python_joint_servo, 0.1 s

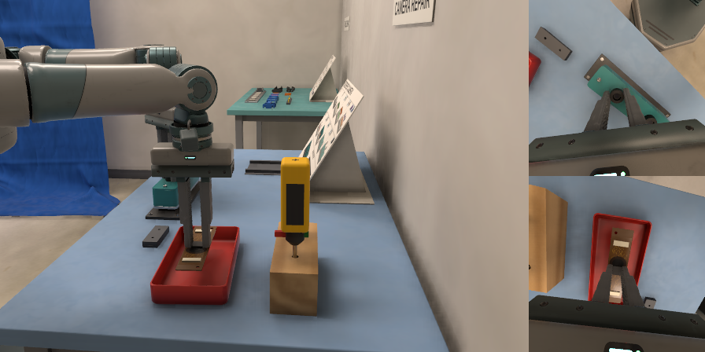R joints 96 58 -97 85 -87 88 -56, 644 -470 64, 0 0 -100, -99 13 0, 19. L joints 92 -2 -87 83 91 -93 -57, 566 -140 82, 0 0 -100, -62 79 0, 29. Torso joints 576. Camera 695 -1205 402, 8 95 -30, 100 -9 0
right.servo_j([1.677, 1.017, -1.694, 1.479, -1.516, 1.538, -0.984])
right.gripper.move(0.019)
left.servo_j([1.599, -0.029, -1.519, 1.445, 1.591, -1.621, -0.999])
left.gripper.move(0.029)
torso.move(0.576)

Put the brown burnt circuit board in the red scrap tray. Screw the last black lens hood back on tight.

right.gripper.move(0.000)
left.servo_j([1.592, -0.031, -1.509, 1.441, 1.584, -1.632, -1.595])
left.gripper.move(0.000)
